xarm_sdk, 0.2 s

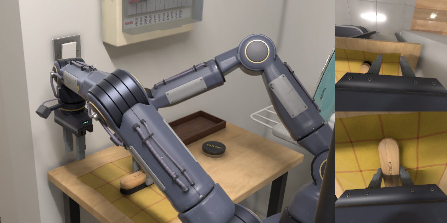R 483 52 27, -1 0 -100, 100 -1 -1, 42. L 588 203 118, 0 0 -100, 100 0 0, 45. Base. Camera -320 760 722, 65 -64 -42, -69 -72 4
right.set_servo_cartesian([483.2, 51.8, 27.4, -179.7, -0.2, 89.5])
right.set_gripper_position(328)
left.set_servo_cartesian([587.8, 202.7, 118.1, -179.7, -0.1, 90.0])
left.set_gripper_position(350)
base.move(0.0, 0.0, 0.0)

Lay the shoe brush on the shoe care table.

right.set_servo_cartesian([479.6, 52.9, 25.1, -179.6, -0.1, 90.0])
right.set_gripper_position(278)
left.set_servo_cartesian([587.9, 202.7, 118.0, -179.7, -0.1, 90.0])
